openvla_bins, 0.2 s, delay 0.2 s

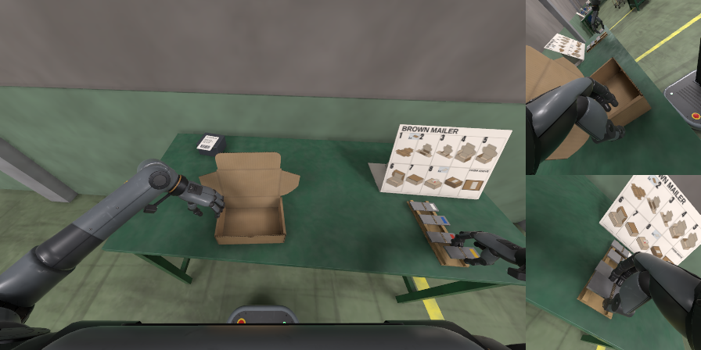R 664 257 579, 0 66 75, 8 -75 65, 34, tips 16 23 124, 26 73 125, 6 74 124, -14 42 57. L -189 132 608, 0 66 75, -100 2 -2, 40, tips 16 -18 124, 26 -75 125, 6 -75 124, -15 -75 121. Base. Head 0 49. Camera 665, 0 -66 -75

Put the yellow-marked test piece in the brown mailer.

128 128 128 128 128 128 52 128 128 128 128 128 128 128 128 128 128 128 128 128 128 128 128 128 128 108 128 128 128 128 128 128 128 128 128 128 128 128 128 128 128 128 128
